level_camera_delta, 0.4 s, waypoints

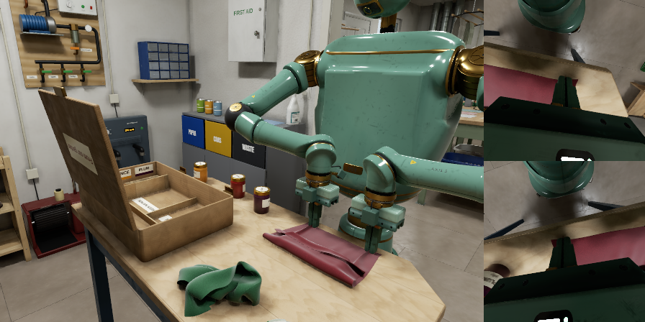R 210 425 789, 0 100 0, 68 0 -73, 2. L 324 425 665, 0 100 0, 67 0 -74, 2. Base. Camera 438, 0 30 95, 100 -1 0

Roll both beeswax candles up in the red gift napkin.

R496480497500500500498 L497480497500499499498 B500500500
